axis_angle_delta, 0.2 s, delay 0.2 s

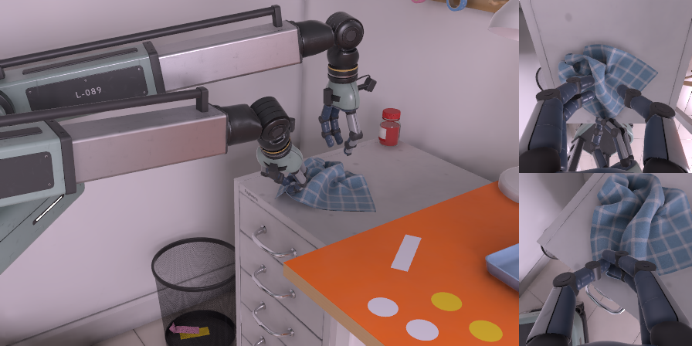R 530 434 702, 5 60 -80, 99 -12 -3, 0, tips 0 -2 143, 12 3 146, -12 11 145. L 633 507 768, 3 10 -99, 63 -77 -5, 31, tips 0 25 145, 12 -23 146, -12 -23 146. Camera 700 -689 1271, -18 88 -44, 98 20 0

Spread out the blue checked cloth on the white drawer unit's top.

right position: 0.0 -0.1 0.3; rotation: 0.89 0.41 0.21 4.2; thumb: 0.0 0.5 -0.2; index: 0.0 -0.7 -0.3; middle: 0.0 -0.5 -0.2
left position: 6.0 -4.4 -2.6; rotation: -0.02 -0.14 0.99 12.4; gripper: 3.1; thumb: 0.0 0.1 0.0; index: 0.0 0.0 0.0; middle: 0.0 0.0 0.0
